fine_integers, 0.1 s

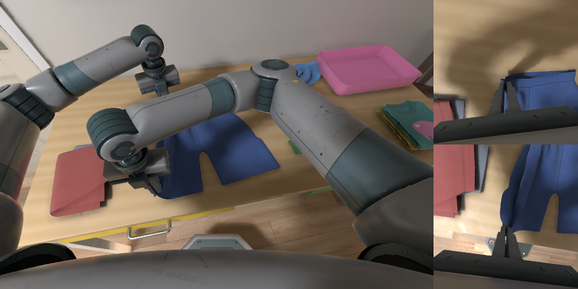R 314 174 840, 1 1 -100, 21 -98 -1, 5. L 633 191 816, 0 0 -100, 42 -91 -1, 9. Base. Head 0 57. Camera 126 2 1358, 54 0 -84, 0 -100 0
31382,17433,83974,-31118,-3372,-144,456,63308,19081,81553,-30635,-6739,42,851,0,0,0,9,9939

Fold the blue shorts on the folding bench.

31289,15615,86292,-30996,-4320,15,50,64003,18749,82735,-30724,-5919,28,645,3,10,2,17,9937
